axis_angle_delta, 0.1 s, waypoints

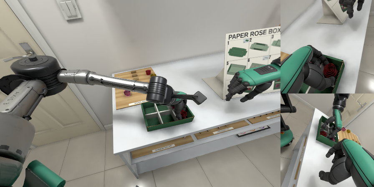R 573 -176 877, -5 13 -99, -31 94 14, 25, tips 14 19 125, 15 75 125, 7 43 74, -10 40 66, -22 40 59. L 491 3 818, -6 -27 -96, -98 21 0, 22, tips 15 -21 124, 15 -70 125, 7 -45 63, -11 -43 56, -22 -41 51. Base. Head 23 29. Camera 195 36 1190, 65 34 -68, 38 -92 -10

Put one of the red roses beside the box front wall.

right position: 0.0 0.0 0.0; rotation: -0.31 -0.04 -0.95 0.6; gripper: 2.5; thumb: 0.0 0.0 0.0; index: 0.0 0.0 0.0; middle: -0.1 0.0 0.0; ring: 0.0 0.0 0.0; little: 0.0 0.0 0.0
left position: 0.1 0.0 -0.2; rotation: -0.60 0.73 -0.34 0.1; gripper: 0.7; thumb: 0.1 -1.2 -0.2; index: 0.1 1.1 -0.2; middle: 0.0 0.1 0.2; ring: 0.0 0.0 0.0; little: 0.1 0.1 0.1
base: 0.0 0.0 0.0
